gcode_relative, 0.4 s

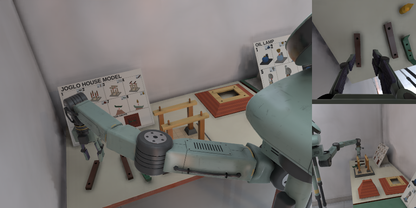R 707 454 102, 0 -1 -100, -48 -88 1, 46. Base. Camera -74 477 768, 79 -32 -53, -43 -90 -10

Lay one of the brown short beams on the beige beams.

G91 G1 X-1.1 Y23.2 Z-19.2 A-0.2 B0.3 C0.8 S46.2
